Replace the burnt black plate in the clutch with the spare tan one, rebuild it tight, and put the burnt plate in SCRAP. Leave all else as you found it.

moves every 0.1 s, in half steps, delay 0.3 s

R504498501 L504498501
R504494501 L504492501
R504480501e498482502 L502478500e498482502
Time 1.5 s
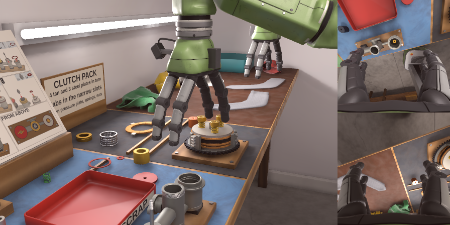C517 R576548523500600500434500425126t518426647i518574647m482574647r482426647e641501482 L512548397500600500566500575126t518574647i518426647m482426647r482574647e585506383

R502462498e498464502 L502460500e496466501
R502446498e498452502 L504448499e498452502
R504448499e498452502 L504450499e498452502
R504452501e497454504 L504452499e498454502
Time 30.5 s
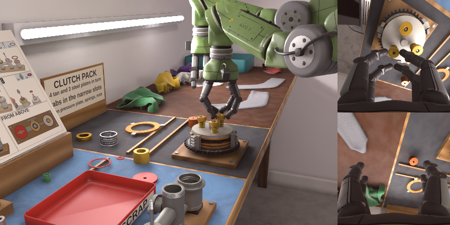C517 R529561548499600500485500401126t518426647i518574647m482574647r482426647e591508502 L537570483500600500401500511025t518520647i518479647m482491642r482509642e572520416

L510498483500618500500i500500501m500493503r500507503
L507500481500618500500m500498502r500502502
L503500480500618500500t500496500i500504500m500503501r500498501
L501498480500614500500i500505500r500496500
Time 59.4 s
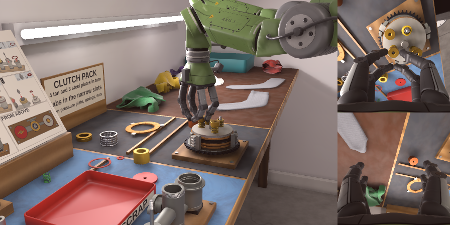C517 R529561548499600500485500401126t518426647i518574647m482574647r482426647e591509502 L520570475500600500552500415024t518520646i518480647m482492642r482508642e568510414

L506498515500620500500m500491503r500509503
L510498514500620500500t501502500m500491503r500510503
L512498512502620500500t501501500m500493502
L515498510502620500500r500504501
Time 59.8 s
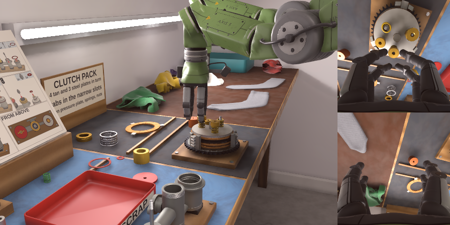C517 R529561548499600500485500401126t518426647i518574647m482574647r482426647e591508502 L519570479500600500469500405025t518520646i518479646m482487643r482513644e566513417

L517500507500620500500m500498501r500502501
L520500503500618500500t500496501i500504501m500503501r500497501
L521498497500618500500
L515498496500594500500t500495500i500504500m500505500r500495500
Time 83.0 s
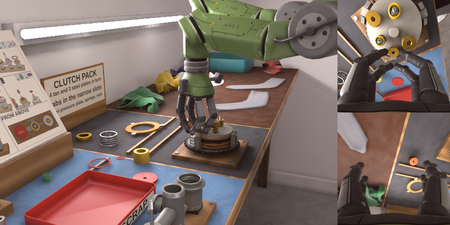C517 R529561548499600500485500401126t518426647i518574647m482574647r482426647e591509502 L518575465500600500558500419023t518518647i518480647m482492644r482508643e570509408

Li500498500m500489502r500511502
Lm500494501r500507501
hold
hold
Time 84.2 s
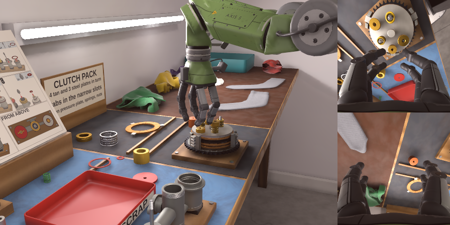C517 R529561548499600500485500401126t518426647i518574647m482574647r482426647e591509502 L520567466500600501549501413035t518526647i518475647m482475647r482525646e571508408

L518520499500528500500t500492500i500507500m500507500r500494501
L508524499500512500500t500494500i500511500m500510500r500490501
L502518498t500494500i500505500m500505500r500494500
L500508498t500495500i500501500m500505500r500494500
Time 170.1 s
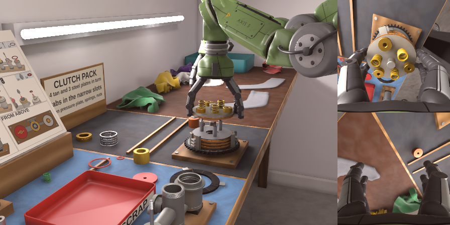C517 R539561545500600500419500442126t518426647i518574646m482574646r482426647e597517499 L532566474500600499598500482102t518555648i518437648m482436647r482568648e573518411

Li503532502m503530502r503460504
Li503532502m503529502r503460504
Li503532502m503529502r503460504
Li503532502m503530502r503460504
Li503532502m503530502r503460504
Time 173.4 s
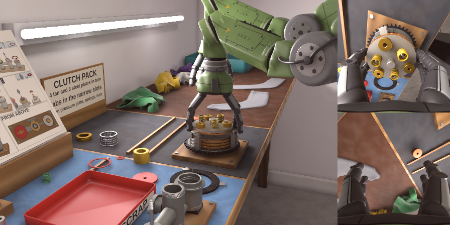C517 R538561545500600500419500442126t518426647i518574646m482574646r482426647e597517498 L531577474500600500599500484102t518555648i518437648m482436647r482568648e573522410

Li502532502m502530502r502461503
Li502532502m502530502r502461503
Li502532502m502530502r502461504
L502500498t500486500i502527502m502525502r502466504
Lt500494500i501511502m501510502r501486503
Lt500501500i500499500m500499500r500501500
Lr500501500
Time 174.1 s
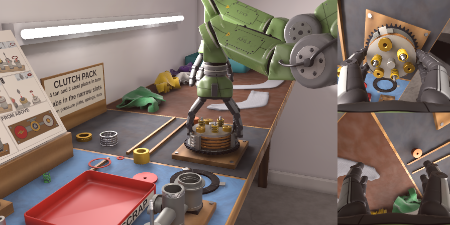C517 R538561545500600500419500442126t518426647i518574646m482574646r482426647e597517498 L532579474500600500599500484102t518555648i518437648m482436647r482568648e573523410

Lt500502500i500499500m500499500r500502500
Lt500502501i500499501m500499501
Lt500505501i500496501m500496501
Lt500513500i500495500m500494500r500501500
Lt500513498i500495498
Lm500497499r500502499
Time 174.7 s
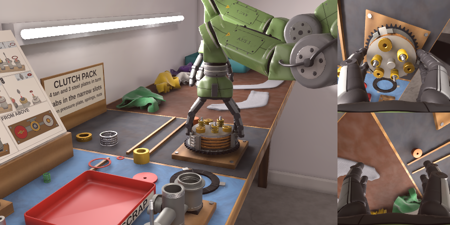C517 R538561545500600500419500442126t518426647i518574646m482574646r482426647e597517498 L532579474500600500599500484110t518559649i518433648m482432647r482571647e573523410

L501498496t500504498i500497498
L501486496i500498499
L500470498
L502448498
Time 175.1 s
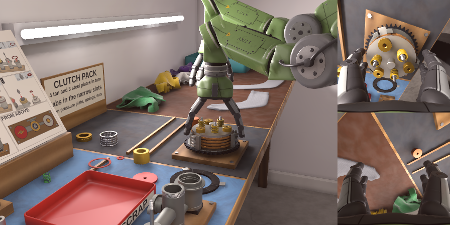C517 R538561545500600500419500442126t518426647i518574646m482574646r482426647e597517498 L532579474500600500599500484126t518572647i518428647m482427647r482573647e573523410

L502432498500498500500t500498500i500502500m500502500r500498500
L511434493500472500500t500492500i500508500m500507500r500493500
L522452485500442500500t500488500i500512500m500512500r500488500
L531476478500422500500t500489500i500512500m500511500r500489500
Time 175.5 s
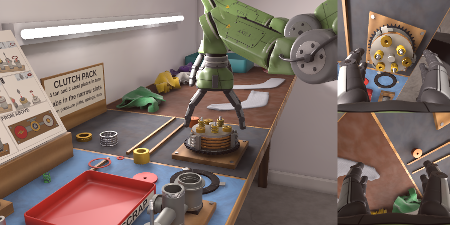C517 R538561545500600500419500442126t518426647i518574646m482574646r482426647e597517498 L532572474500600500599500484126t518573647i518427646m482426647r482573647e573521410

L532490476500418500500t500492500i500512500m500511500r500489500e518490474
L529498478500422500500t500495500i500512500m500511500r500489500
L527500482500428500500t500496500i500512500m500511500r500489500
L522500485500438500500t500495500i500512500m500511500r500489500
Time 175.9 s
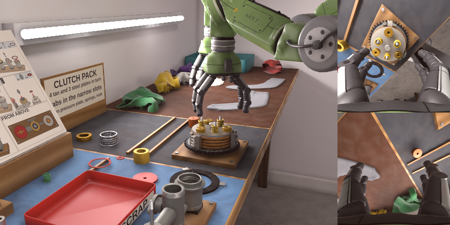C517 R538561545500600500419500442126t518426647i518574646m482574646r482426647e597517498 L536563471500600500597500526104t518560647i518440647m482439647r482560647e575515407

L520500487498450498500t500493500i500512500m500511500r500489500
L516498488498460498500t500491500i500512500m500511500r500489500
L514498490500470500500t500491500i500512500m500511500r500488500
L509498495500482500500t500491500i500512500m500512500r500488500
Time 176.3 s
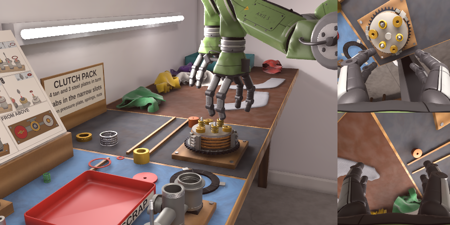C517 R538561545500600500419500442126t518426647i518574646m482574646r482426647e597517499 L541563468499600500573500568083t518554647i518455647m482453647r482547647e579513402

L505500497500492500500t500491500i500511500m500512500r500488500
Lt500490500i500505500m500511500r500495500
Lt500488500i500504500m500506500r500494500
Lt500488500m500504500
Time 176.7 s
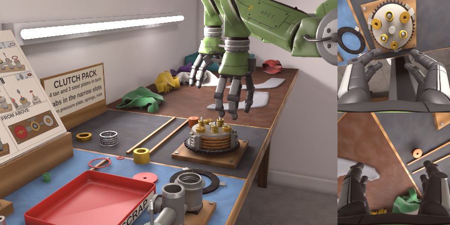C517 R538561544500600500419500442126t518426647i518574646m482574646r482426647e597517499 L543563467500600500559500581057t518542647i518469647m482466647r482533647e580512400

Lt500496499i500508498m500507498r500492498
L502500498t500498500i500501500m500501500r500498500
L502510498t500496499i500503499m500503499r500496499
L502524500t500489498i500511497m500511497r500488497
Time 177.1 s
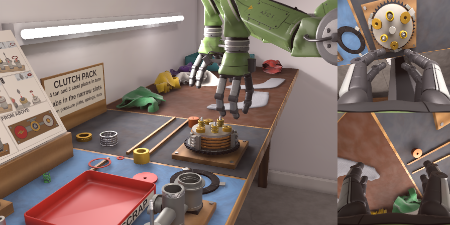C517 R538561545500600500419500442126t518426647i518574646m482574646r482426647e597517499 L543563467500600500559500581038t518528647i518475647m482475647r482526647e580512400

L500538500t500498500i500498500m500498500r500502500
L500546498t500501501i500498501m500499501r500501501
L502542498t500498501i500501502m500501502r500499502
L502530500502502500500i500503501m500503501r500497501
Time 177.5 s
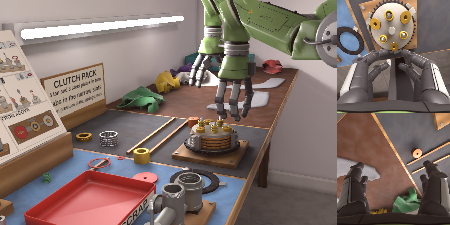C517 R538561545500600500419500442126t518426647i518574646m482574646r482426647e597517499 L543567467500600500559500581023t518521645i518482645m482482645r482518645e580513400

L502516498t500495500i500504500m500505500r500495500
L502506498t500495500i500504500m500504500r500496500
L502502498t501500500i500501500m500501500r500499500
Lt500496499i500506498m500505498r500495498
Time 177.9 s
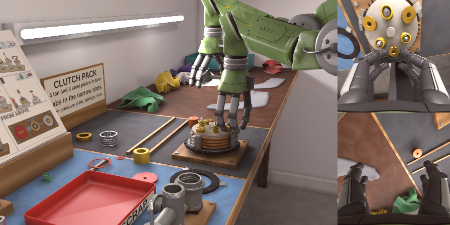C517 R538561545500600500419500442126t518426647i518574646m482574646r482426647e597517498 L543575467500600500560500580022t518519647i518482647m482482647r482518647e580516399

Lt500492497i500513495m500511495r500489495
Lt500489495i500517493m500515493r500485493
Lm500511496r500489496
Lt500489496i500517494m500507498r500493498
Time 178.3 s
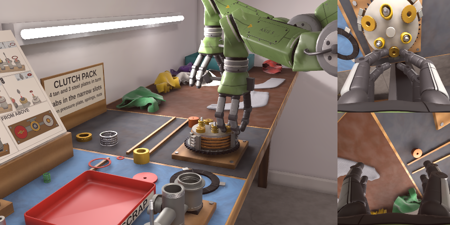C517 R538561545500600500419500442126t518426647i518574646m482574646r482426647e597517499 L543575467500600500559500580020t519518647i518483646m482486646r482514646e580516399

hold
L500488498e500506502
L500474498t500488496e500500502
L498458498500498500500
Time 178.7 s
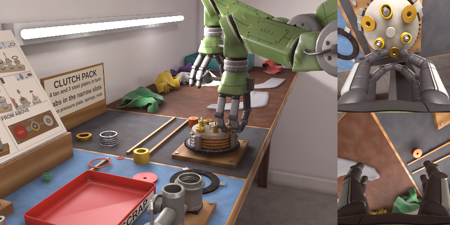C517 R538561545500600500419500442126t518426647i518574646m482574646r482426647e597517499 L543575467500600500559500580018t519518646i518484646m482494643r482506643e580516399

L492448497500494500500
L479460493500488500500
L465480489500480500500
L463500489498478500500
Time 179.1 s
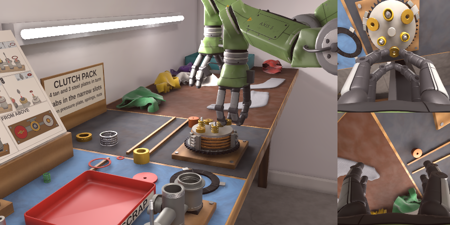C517 R538561545500600500419500442126t518426647i518574646m482574646r482426647e597517499 L543569467500600500559500581018t519518646i518484646m482494643r482506643e580515400

L473506492500484502500
L487508494500492502500
hold
hold
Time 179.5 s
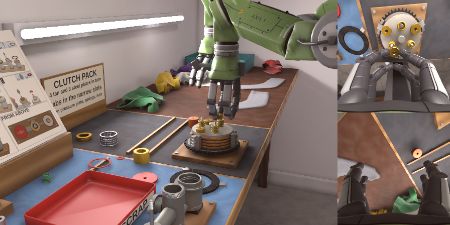C517 R538561545500600500419500442126t518426647i518574646m482574646r482426647e597517499 L536566465500600500548500588018t519517646i518484646m482494643r482506643e578513401

hold
L502500498
hold
hold
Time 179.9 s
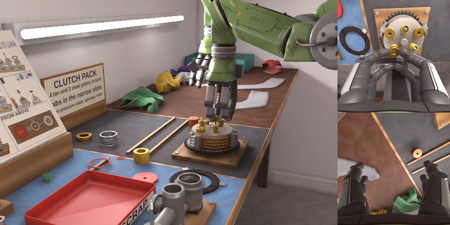C517 R538561545500600500419500442126t518426647i518574646m482574646r482426647e597517498 L535567465500600500546500589018t519517646i518484646m482494643r482506643e578513401

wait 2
L502500498
L502506498
L500510498
L500510498
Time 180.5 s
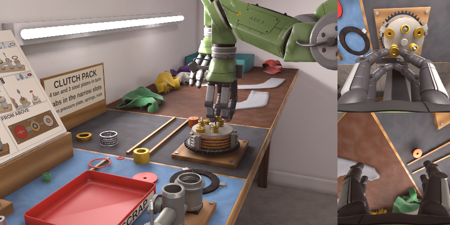C517 R538561545500600500419500442126t518426647i518574646m482574646r482426647e597517499 L535567465500600500546500589018t519517646i518484646m482494643r482506643e578513401

L500506498500506500500
L497504493500544500500
L492502489500588500500
L488500488500610500500
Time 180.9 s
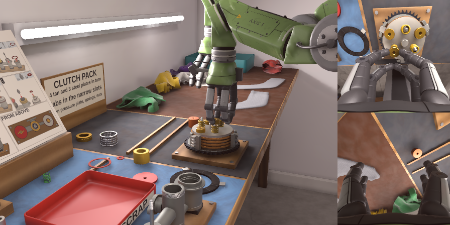C517 R538561545500600500419500442126t518426647i518574646m482574646r482426647e597517498 L535569465500600500546500589018t519517646i518484646m482494643r482506643e578514401

Re500498500 L485500490500616500500e495526503
L485500494500616500500i501517493
L484500498500614500500
L484500502500614500500
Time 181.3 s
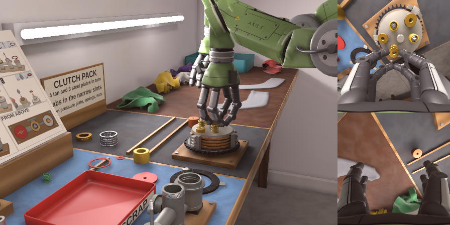C517 R539561544500600500419500442126t518426647i518574646m482574646r482426647e597517499 L533569463500600500589500546018t519517646i518484646m482494643r482506643e578516401

L485500504500614500500i501517494
L487500508500614500500i501517494
L488500510500614500500i501517494
L492500513500616500500i501517493
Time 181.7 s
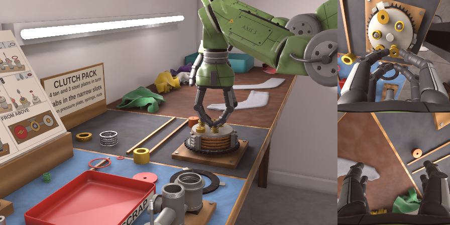C517 R538561544500600500419500442126t518426647i518574646m482574646r482426647e597517498 L529569463500600500594500466018t519518646i518484646m482494643r482506643e576520403

L496500514500608500500i502516493
L499500510500576500500i502516493
L499500504500538500500i502516493
L502500500500514500500i502516494
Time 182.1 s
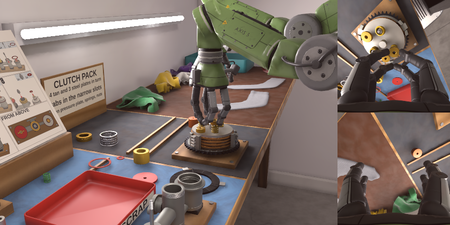C517 R538561545500600500419500442126t518426647i518574646m482574646r482426647e597517498 L527569466500600500531500405018t519518646i518484646m482494643r482506643e573524407

Li502516494e500514500
Li502516494
Li502516493
Lt500491497i501513496m500505498r500495498
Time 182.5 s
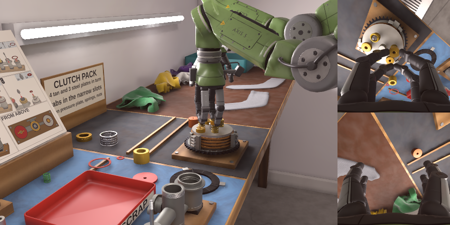C517 R538561545500600500419500442126t518426647i518574646m482574646r482426647e597517498 L527569466501600500513500401018t519518646i518484646m482494643r482506643e573524407

Lt500497499i500504499m500502499r500498499
Lt500501500i500499500m500499500r500501500
Lt500501500i500499500m500499500r500501500
Lt500502500i500499500m500498500r500502500
Lt500502500i500498500m500498500r500502500
L500498498t500504500i500496500m500496500r500504500
Lt500502500
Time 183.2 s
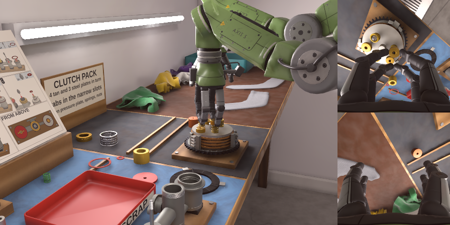C517 R538561545500600500419500442126t518426647i518574646m482574646r482426647e597517498 L527569466501600500513500401021t519519647i518482647m482493643r482508643e573525407

Li500498500m500491502r500509502
Lt500499500m500491503r500509503
L502498498500492502500m500492503r500508503
L503500490500454502500m500495501r500505501
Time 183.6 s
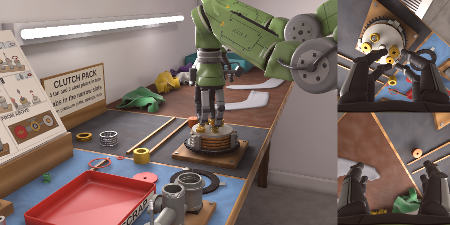C517 R538561545500600500419500442126t518426647i518574646m482574646r482426647e597517498 L527569466501600500513500401028t519523647i518478647m482489643r482511643e573525407

L506502485500414500500e508494487
L511502481502390500500m500498500r500502500e510494483
L512500484502386500500
L514500488500386500500
